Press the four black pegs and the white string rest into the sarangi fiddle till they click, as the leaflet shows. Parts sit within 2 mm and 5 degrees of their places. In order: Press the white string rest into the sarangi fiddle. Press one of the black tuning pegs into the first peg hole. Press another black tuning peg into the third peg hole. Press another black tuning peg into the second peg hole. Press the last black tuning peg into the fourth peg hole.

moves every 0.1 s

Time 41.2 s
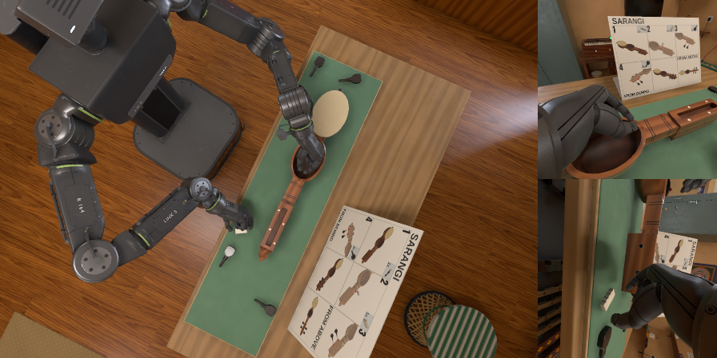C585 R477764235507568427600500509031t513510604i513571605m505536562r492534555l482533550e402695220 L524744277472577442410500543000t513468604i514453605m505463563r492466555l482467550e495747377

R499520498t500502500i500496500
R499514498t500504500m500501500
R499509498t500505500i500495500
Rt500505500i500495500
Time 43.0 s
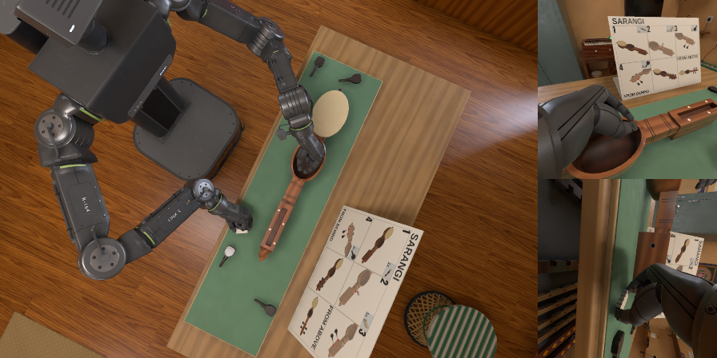C585 R477769234507568427600500509018t511519604i512563605m505537558r492534552l482533547e404698221 L524744277472576442410500543000t513468604i514453605m505463563r492466555l482467550e495747377

R498497500m500500497r500500498l500500498
R499492500500500499500
R500484500502499493500t502511498m500500498r500500498l500501498
R501477501504498486500t501508499i502490498m500500498r500500498
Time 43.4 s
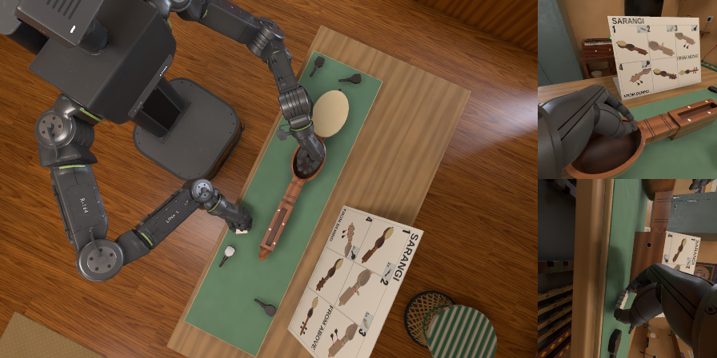C585 R477767234509569428599496509019t512518604i512562605m505537555r492534550l482534545e402697220 L524744277472576442410500543000t513468604i514453605m505463563r492466555l482467550e495747377

R504474501508496477500t500505499i501494499m500501499
R506474501512495470500t500506499i501493499r499501499e462510492
R510475501517495466500t501508499i501492499m500500501e462512493
R513475501522495465500t501510498i501491498e466514496
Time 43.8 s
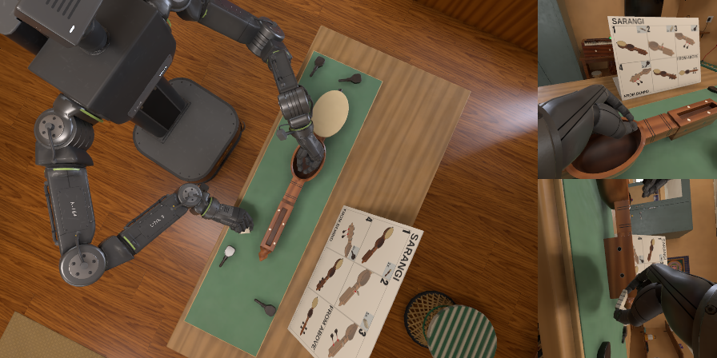C585 R480759235534571438593465511020t512517604i512562605m505537554r491535549l482534544e392699218 L524744277472576442410500543000t513468604i514453605m505463563r492466555l482467550e495747377

R516476501527495468500t501511498i502490498m500500499r500501499l500501499e471514498
R519476501531496472500t501512498i502489498e478511499
R521478501536497479500t501513497i502488497r500501499e485505499
R522478501539497485500m500500499r500501499
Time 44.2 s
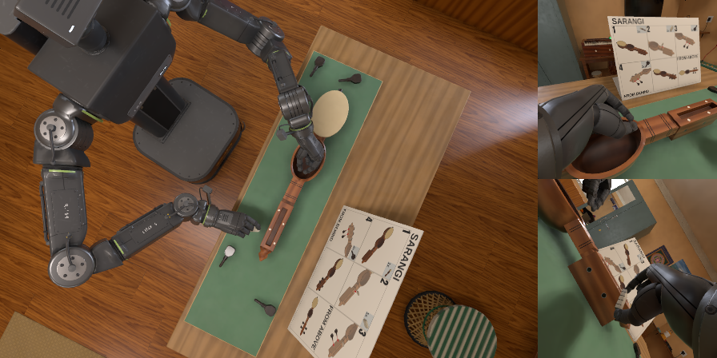C585 R487752236557574465578438497019t512518604i514561605m505538553r491536548l482535543e384703218 L524744277472577442410500543000t513468604i514453605m505463563r492466555l482467550e495747377

R523480500541498493500
R524482500542498499500i500488498
R524484500542497505500
R524486500542497509500
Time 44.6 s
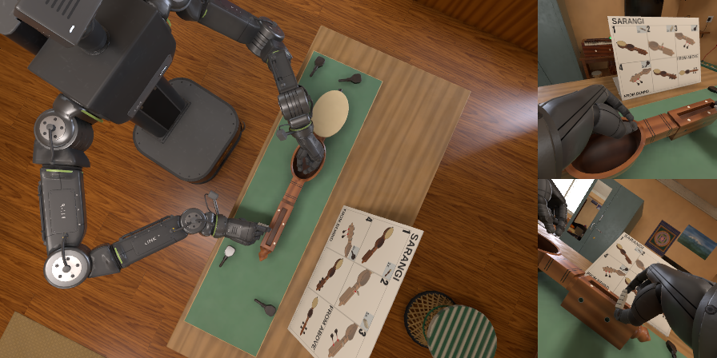C585 R495748236558581502578445471019t512518604i512562605m505538553r492536547l482535543e384701217 L524744277472577442410500543000t513468604i514453605m505463563r492466555l482467550e495747377

R523489501541497513500e525466502 Le500500498
R523491501540496516500e535452506
R522495501538495518500e549439514
R520497499535496519500e560431525
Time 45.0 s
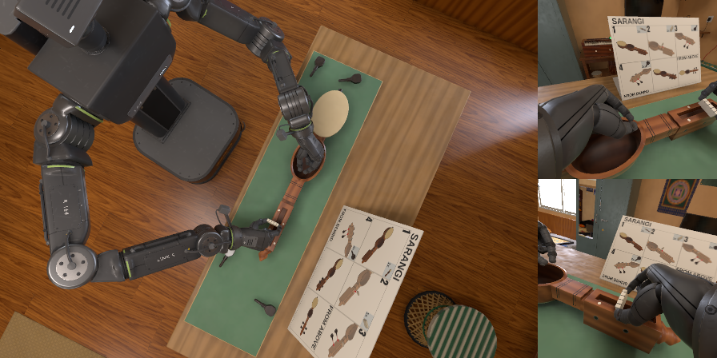C585 R502747239542581542588476458019t512518604i512562605m505538553r492536547l482535543e393689219 L524744277472577442410500543000t513468604i514453605m505463563r492466555l482467550e495747377

R517496496528497516500e557440529
R512497495521498513500e544463524
R506498497513499509500e527483515
Rt501510498i502489498e514495507
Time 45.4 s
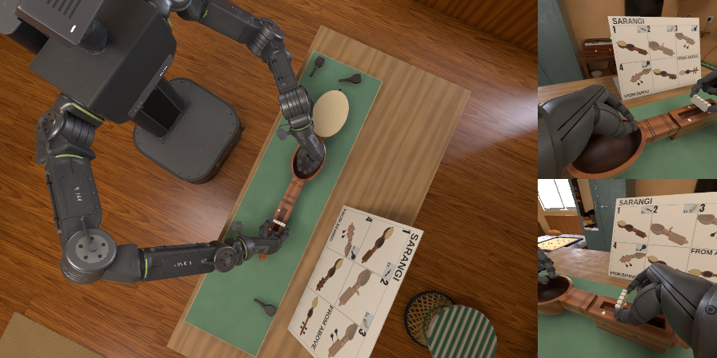C585 R505746238531573561590498457019t512518604i512562605m505538553r492536547l482535543e408675225 L524744277472576442410500543000t513468604i514453605m505463563r492466555l482467550e495747377

R499500500502500503500t500506499i501492499
Rt500505499i501494499m500500501r500499501
Rm500500502l500499501
Rm500500503r500499502
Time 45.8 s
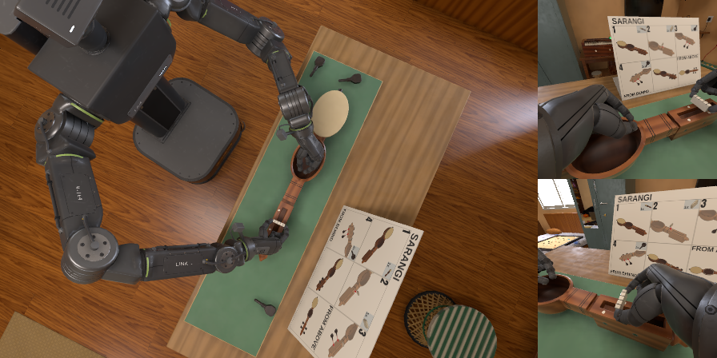C585 R505746238529573562590500457020t512517604i513562605m505538554r492535548l482534544e409674226 L524744277472577442410500543000t513468604i514453605m505463563r492466555l482467550e495747377

Rl501499502
hold
hold
R501500504
R503500509
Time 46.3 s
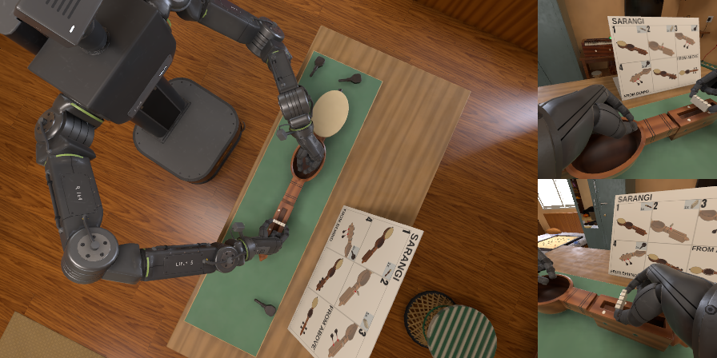C585 R506746238529573561590500457020t512517604i513562605m505538556r492535550l482534545e409674226 L524744277472577442410500543000t513468604i514453605m505463563r492466555l482467550e495747377

R506501516
R509501523
R512502529
R513503532
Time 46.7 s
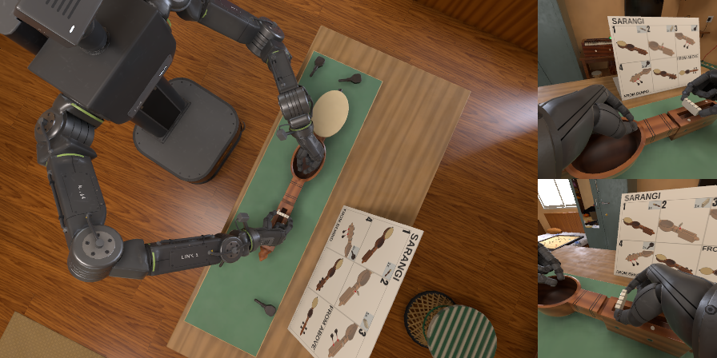C585 R509747245529573561590500457020t512517604i513562605m505538556r492535550l482534545e412674227 L524744277472577442410500543000t513468604i514453605m505463563r492466555l482467550e495747377

R512505529500501500500
R510506525
R507508517
R503510510
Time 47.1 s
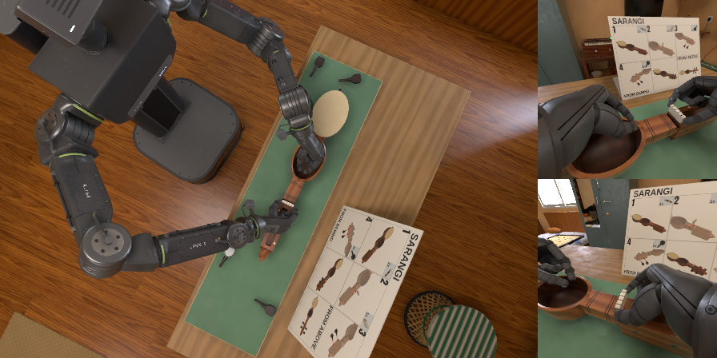C585 R512749252530573561590500456020t512517604i513562605m505538556r492535550l482534545e415677228 L524744277472576442410500543000t513468604i514453605m505463563r492466555l482467550e495747377

R501510505
R500509502
R500507501
R499506501
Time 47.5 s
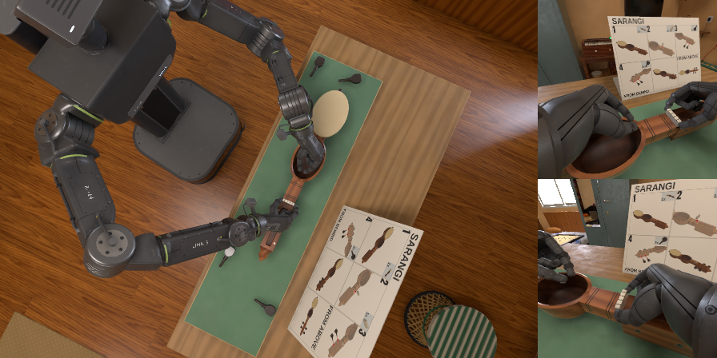C585 R512752253530573561590500456020t512517604i513562605m505538556r492535550l482534545e416680228 L524744277472577442410500543000t513468604i514453605m505463563r492466555l482467550e495747377

R499504501
Rt501507499m500499500
Rt500508499i500492499
Rt500509499i501491499m500500499r500501499l500501499
Rt500511498i501490498m500501498r500501498
Rt500512498i501489498l500500498
Rt500513497i501488497m500500498l500500499
Rr500500499
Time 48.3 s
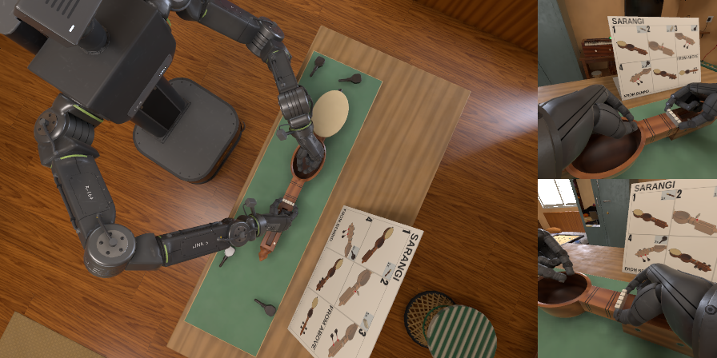C585 R512753253530573561590500456019t513518604i513561605m505538553r492536548l482534543e416681228 L524744277472576442410500543000t513468604i514453605m505463563r492466555l482467550e495747377

Rt500510498i501491498 L499500499
Rt500503500i500497500m500500501 L496500493499500499500
R499499501t500499500i500501500r500500501 L492501484498499498500
R499496500t500499500i500501500 L485503470
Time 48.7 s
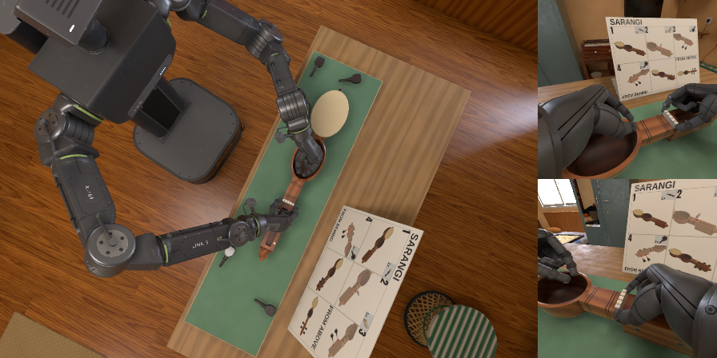C585 R512753253530573561590500456021t513516604i513563605m505537554r492536548l482535543e416681228 L522744274473576441409501542000t513468604i514453605m505463563r492466555l482467550e494747376

R498492498499500500500t500498500i500502500 L481506459
R494484494495502498500t500498500i500502500 L480509458500500500500
R488477490491504495500t500494500i500505500m500500501r500500501l500500501 L483509465501501501500
R479475485483507490500t500490500i500510500m500499504r500499504 L488506478
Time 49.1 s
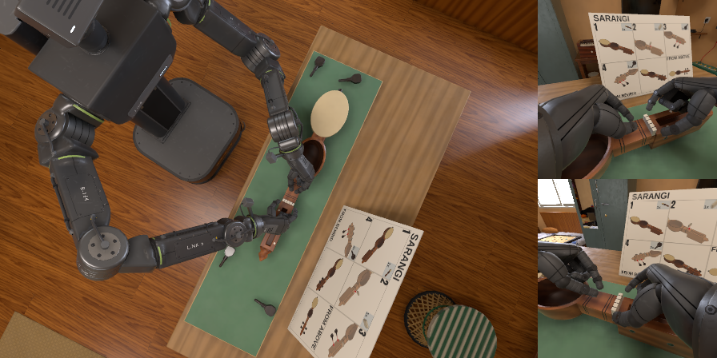C585 R511748250533576556589495454028t512512604i513567605m505537555r492536549l482535544e413678227 L517747262473576441410501543000t513468604i514453605m505463563r492466555l482467550e492748365

R470476480476510487500t500498500i500502500m500500505l500498505e451513478 L493503489
R460481474469513485500t500499500i500501500m500500505r500500503e444519478
R453485469465514486500m500500504r500500502l500500503e441524481
R445491465464514490500l501500501e440526485
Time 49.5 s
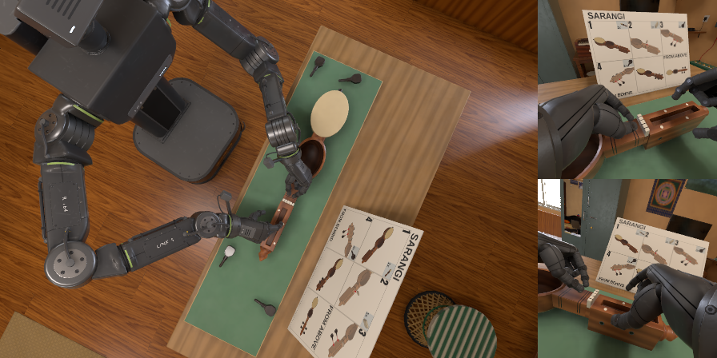C585 R499743241550583524579466449032t512509604i513570605m505537561r492535553l482533548e396683220 L516747260472576442410500543000t513468604i514453605m505463563r492466555l482467550e491748363

R440499461465513497500m500500502r500500502l501500501e439526489
R437507458469512508500l500500501e443519494
R437515458474511519500r500499501l500500501e451514498
R442522461480509530500e465506500
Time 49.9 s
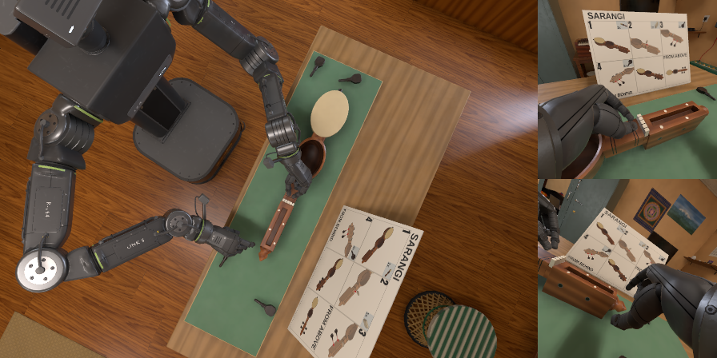C585 R479745227544589489576456452032t512509604i513570605m505537562r492534555l482533550e377690217 L516747260472576442410500543000t513468604i514453605m505463563r492466555l482467550e491748363

R449527465486508537500r500499501e483502501
R459529471492507540500e501495500
R468529477497506539500e515496500
R478524485500505533500e520496499 Le502497500
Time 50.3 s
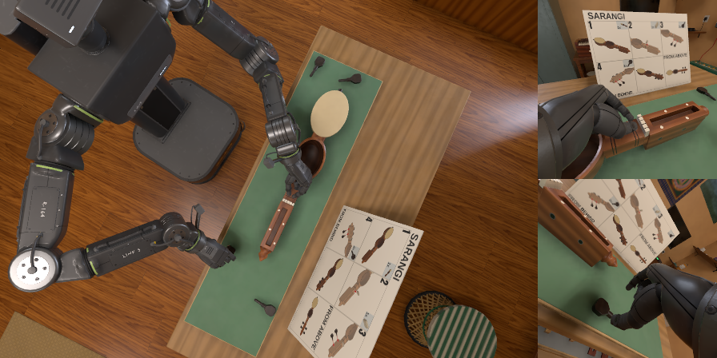C585 R465754217505598479584485449032t512509604i513570605m505537562r492534556l482533550e374690218 L516747260472576442410500543000t513468604i514453605m505463563r492466555l482467550e491748363

R486518491501503524500
R493510497501502515500
hold
hold
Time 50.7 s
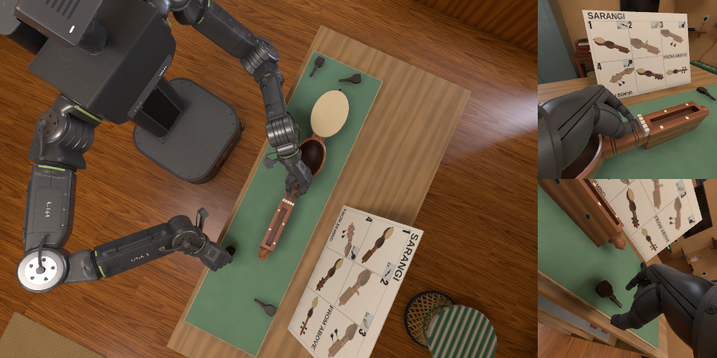C585 R462758215488597480585500447032t512509604i513570605m505537562r492534556l482533550e378689217 L516747260472576442410500543000t513468604i514453605m505463563r492466555l482467550e491747363

hold
hold
R503502503499500499500
R507505505498499498500
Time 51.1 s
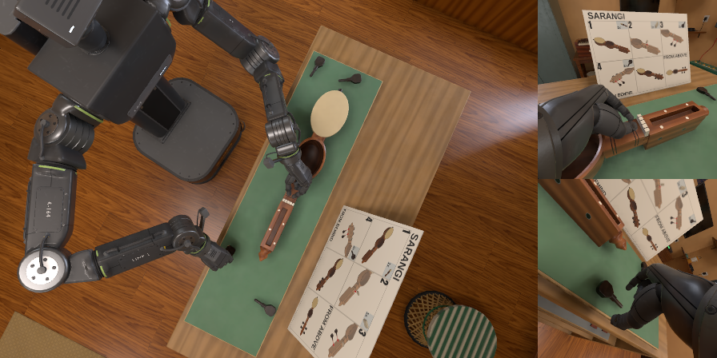C585 R462758215488597480584500446032t512509604i513570605m505537562r492534556l482533550e379689217 L516747260472576442410500543000t513468604i514453605m505463563r492466555l482467550e491747363

R512511508
R516517509
R516521509500500501500
R512523506501500502500t500503500i500497500
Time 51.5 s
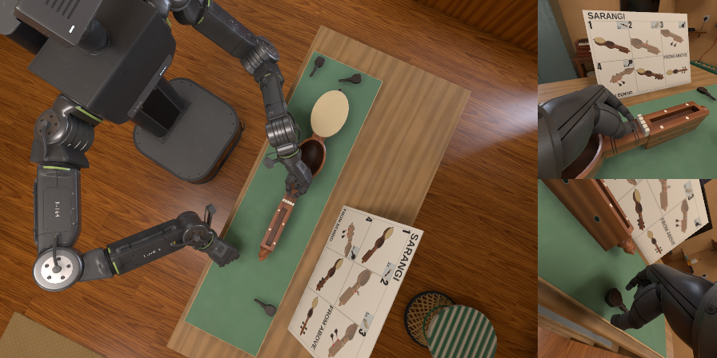C585 R467764217488597479585499447032t512509604i513570605m505537562r492534556l482533550e385691217 L516747260472576442410500543000t513468604i514453605m505463563r492466555l482467550e491747363

R507519504t500505500i500495500
R502513502t500505500i500495500
R500507502t500504500i500495500
Rt500504500i500495500
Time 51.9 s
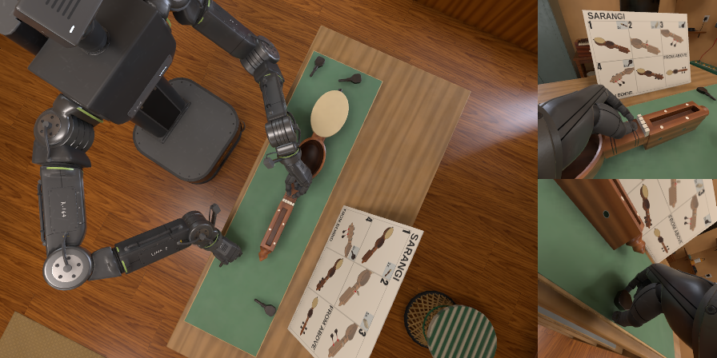C585 R468768218487597479585500447023t513514604i513563605m505537562r492534556l482533550e388693218 L516747260472576442410500543000t513468604i514453605m505463563r492466555l482467550e491747363

Rt500504500i500495500
Rt500504500i500495500
Rt500504500i500494500
Rt500504500i500494500
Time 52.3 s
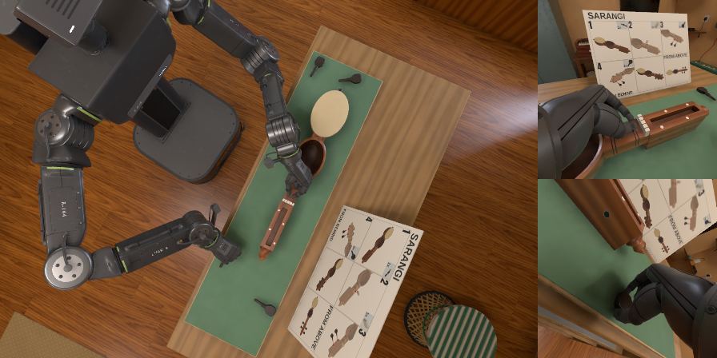C585 R468768218487597479585500447017t513519605i512560606m505537562r492534556l482533550e388693218 L516747260472576442410500543000t513468604i514453605m505463563r492466555l482467550e491747363

Rt500504500i500493500
Rt500502500i501495499
Rt501507498i502490497m500500499r500500499l500500499
Rt501513497i502485496m500500497r500500497l500500498
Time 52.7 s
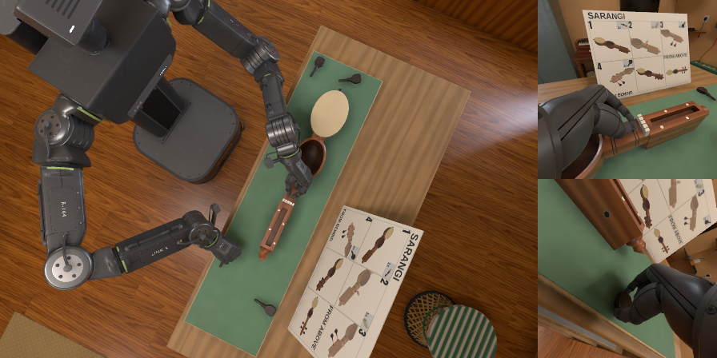C585 R468768218487597479585500447015t513519605i513558605m505537562r492534555l482533549e388693218 L516747260472576442410500543000t513468604i514453605m505463563r492466555l482467550e491747363

Rt501515496i502485496l501500498
R500496501i502485496m500500497r500500497l501500498
R500491501500499499500t501515496m500500497l501500498e498495500
R500482505499494496500t501513497i502487497r500500498l500500498e492492500
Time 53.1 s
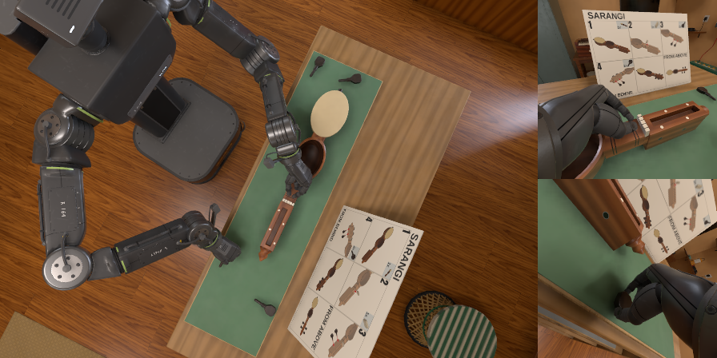C585 R468767218488597479585500448015t513520604i513558605m505537558r492534552l483533547e388693218 L516748260472576442410500543000t513468604i514453605m505463563r492466555l482467550e491747363

R501476509497488493500t500508498i501491498m500500497r500500498l500500498
R502474516494479489500t500506499i500493499r500500498
R504476522492471486500m500500498r500501498l500501499
R505480529491465486500t501508498i502491498
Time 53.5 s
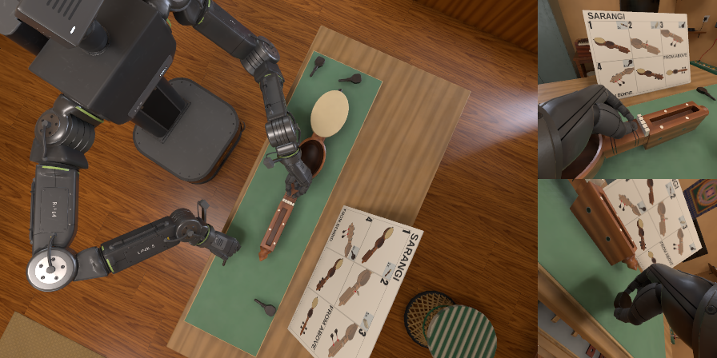C585 R470760222504596472594487469016t513519604i512558606m505537555r492534549l482534545e381691217 L516747260472576442410500543000t513468604i514453605m505463563r492466555l482467550e491748363

R506484534490461487500t501510498i502489497m500500499l500501499
R508489538489460491500t501512498i502488497m500501498r499501499l500501499e486502500 L500500501
R509492540488459494500t501514497i501488497e495498500 L500501501
R511495541488458498500t501515496i502486496r500501499l500501499e505496500 L500504502
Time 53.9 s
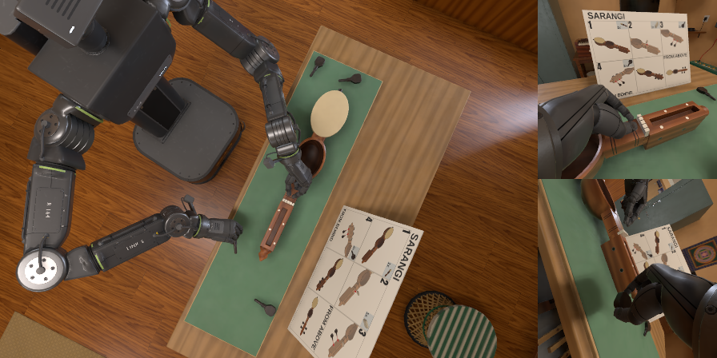C585 R473756233526591467596477513015t513520605i513557606m505538553r491535548l482535544e375692217 L516748260472576442410500543000t513468604i514453605m505463563r492466555l482467550e491748363

R513497542489458501500t501515496r500501499e514492500 L500507502
R515500542490458506500i502485496r500501499e530482502 L500511502
R517502540492459508500e545466506 L500514501
R515502532495467509500e547458509 L500512501
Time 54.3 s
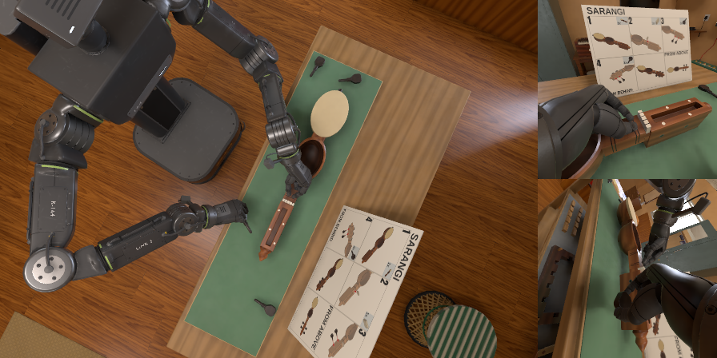C585 R478757246535590472582486556015t513520604i512557606m505538553r492536547l482535543e382688218 L516751260472576442410500543000t513468604i514453605m505463563r492466555l482467550e491749364

R512501522498476507500e544457513 L500509501
R509501514499484506500e540459516 L499505501
R506502510499487506500e537465517 L499505500501500500500
R507502508499488506500t501513497i502487496e531473515 L499506499t498500500
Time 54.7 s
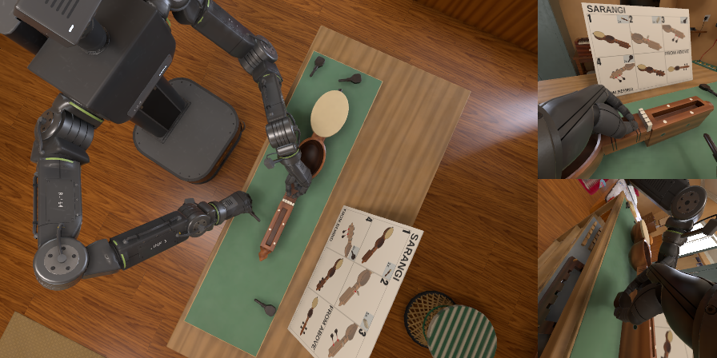C585 R481757251533592477570492571015t513520604i512557606m505538553r492536547l482535543e395675221 L516752260473576441410501543000t514468604i514453605m505463563r492466555l482467550e490749364

R508502507499489506500t500508498i501492498e524488510 L499507499
R511503510500487507500t500507499i501493499m500500501e514514500 L498508499t497500500
R515506513501481510500m500499501r500500501l500499501e510542492 L498509499
R516508515503477512500i501492498 Lt496501500
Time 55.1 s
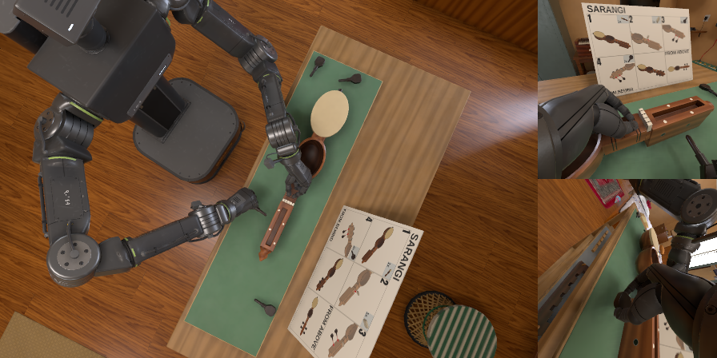C585 R485759254528594481558499581016t513520605i512558606m505537554r492536548l482535544e401676223 L516752260473576441410501543000t515468604i514453605m505463563r492466555l482467550e490749364

R514507512504478511500t501509498i502490497
R510505508504484508500t501511497i502489497 Lt495501500
R506503505503490504500t501513497i502488497m500501499r500500499l500500499 L498510499t497499500i500502500
R503501502t501514497i502487497 Lt498494498i500506498m500500498r500500498l500500498
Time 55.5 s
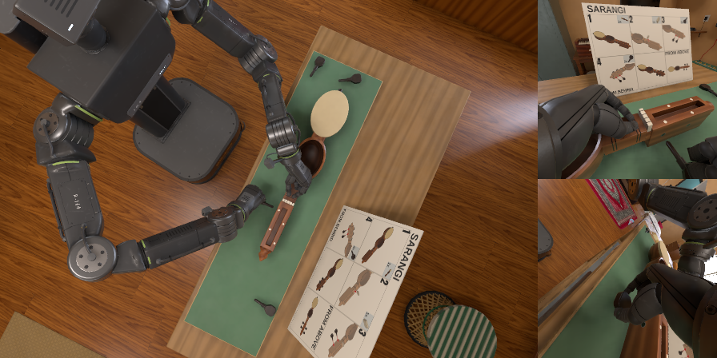C585 R488761257522597489543500590015t513520604i513557605m505538553r492536548l481534543e405688222 L516752260473576441410501543000t515468604i514453605m505463562r492466555l482467550e490749364

Rt501513497i501488497l500501499 Lm500500497
Rt500508498i500492498 Lr500500497
Rt500507499i500493499m500499501l501500500 Lt499497499m500500497l501500498
Rr500500501l501499501 Lr500500498
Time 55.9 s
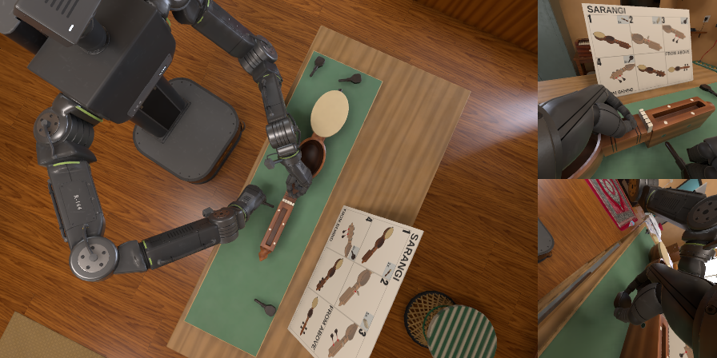C585 R488761257522597490543500590016t513520604i512558606m506537553r492536547l482535543e405689222 L516752260473576441410501543000t514465603i514455605m505463559r492466552l482467547e490749364

Lm500500497r500500498l500500498
Ri501492498m500500501 Lr500500498
Lm500500498r500499498l500499499
hold
R500500499
hold
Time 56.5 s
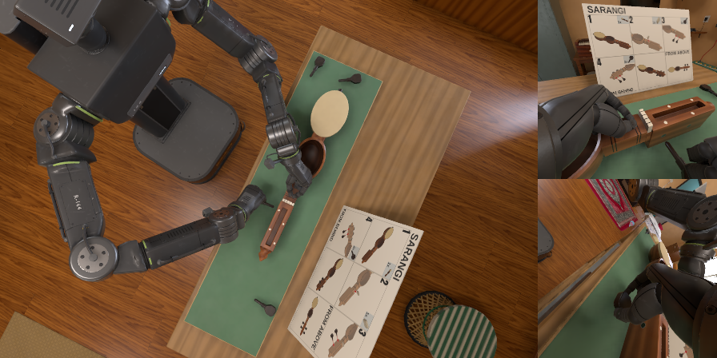C585 R488761257522597490543500590015t513519605i512558606m506537554r492536548l482534544e405689222 L516752260473576441410501543000t514465603i514455605m505463556r492465550l482466545e490749364

hold
hold
R500500500500501499500
R501500499499501498500 L497511499
R503500498498501497500 L497512499
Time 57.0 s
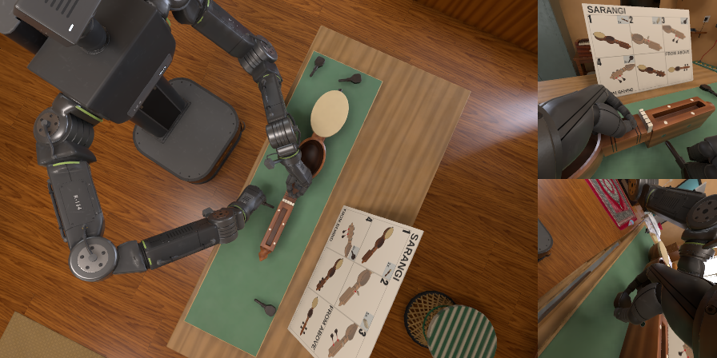C585 R488761257523597489543500590015t513519605i512558606m506537554r492536548l482534544e405689222 L516752260473576441410502543000t514465603i514455605m505463556r492465550l482466545e490749364

R505500497498501496500 L496513499
R508500496498501496500 L496514499
R510501496
R510500495
